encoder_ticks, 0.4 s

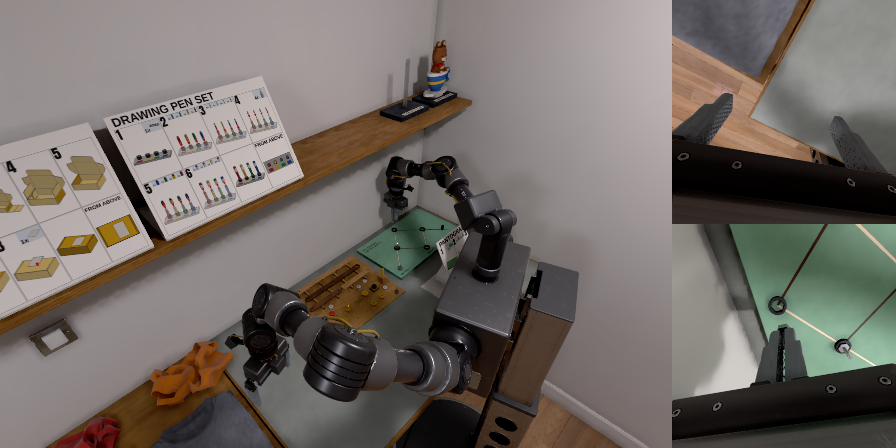R joints 109 52 -132 59 -72 24 22, 541 -611 112, 0 0 -100, -96 29 0, 4. L joints -22 138 21 109 -64 38 136, 447 448 310, 0 0 -100, 0 -100 0, 110. Torso joints 680. Base. Camera 7 826 1201, 42 -69 -59, -87 -49 -4
3285,2644,541,2715,1229,2320,2302,4,1797,3617,2283,3284,1318,2476,3594,110,680,0,0,2048

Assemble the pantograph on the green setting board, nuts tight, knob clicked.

3243,2632,533,2654,1258,2342,2272,0,1798,3617,2283,3284,1318,2476,3595,110,680,0,0,2048
